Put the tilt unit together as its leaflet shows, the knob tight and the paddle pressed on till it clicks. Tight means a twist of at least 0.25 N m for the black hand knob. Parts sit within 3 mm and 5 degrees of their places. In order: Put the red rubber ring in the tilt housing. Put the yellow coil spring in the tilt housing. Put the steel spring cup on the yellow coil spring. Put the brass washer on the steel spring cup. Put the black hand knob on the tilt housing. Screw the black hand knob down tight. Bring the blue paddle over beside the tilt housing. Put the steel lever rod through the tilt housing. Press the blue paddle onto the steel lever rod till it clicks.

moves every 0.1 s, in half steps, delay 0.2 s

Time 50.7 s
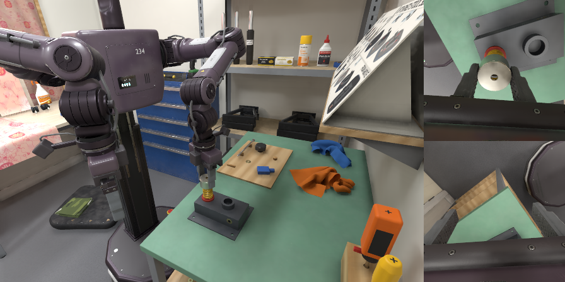C526 R444581345500600500450500587110e373489348 L493606393500600500560500420044e516507456

hold
L500500500
L500502500
L501504502
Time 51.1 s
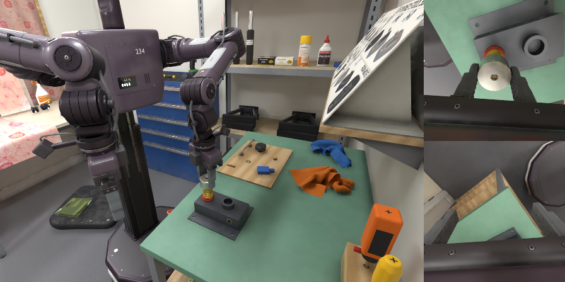C526 R444581345500600500450500587110e373489348 L493606392500600500560500420044e516507456

L499504504
L499504504
L501506504
L501508504
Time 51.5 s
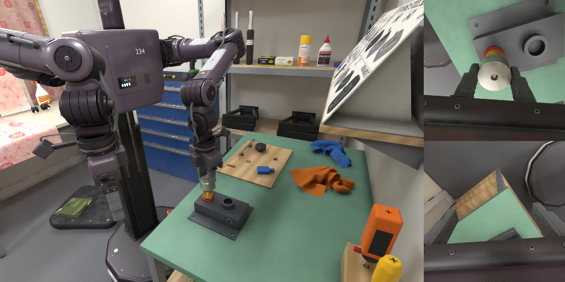C526 R444581345500600500450500587110e373490348 L493607392500600500560500420044e516508456

L501510502
L498510501
L499508503
L499508503
